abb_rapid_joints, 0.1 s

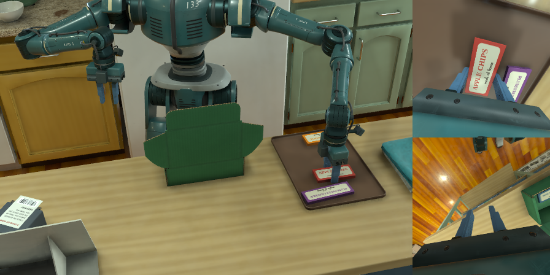R joints 69 55 -66 137 81 -102 78, 329 -190 1042, 10 0 -100, 0 100 0, 35. L joints 48 75 -66 79 83 -71 -68, 413 529 876, 0 0 -100, 94 34 0, 54. Torso joints 466. Base. Camera 1703 409 1938, -79 -16 -59, -17 98 -4
T_ROB_R: MoveAbsJ [69.4,54.9,-65.7,136.9,81.4,-102.4,77.7], vmax, fine, tool0;
T_ROB_R: g_MoveTo 34.9;
T_ROB_L: MoveAbsJ [48.2,75.0,-66.3,79.0,83.1,-71.4,-67.5], vmax, fine, tool0;
T_ROB_L: g_MoveTo 54.1;
Set_torso [465.9];
Set_base [0.0,0.0,0.0];

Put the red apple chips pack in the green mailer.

T_ROB_R: MoveAbsJ [69.3,55.0,-65.7,137.0,81.4,-102.4,77.7], vmax, fine, tool0;
T_ROB_L: MoveAbsJ [48.7,75.6,-66.0,79.7,83.3,-72.3,-67.3], vmax, fine, tool0;
T_ROB_L: g_MoveTo 48.6;
Set_base [0.0,-0.1,0.0];
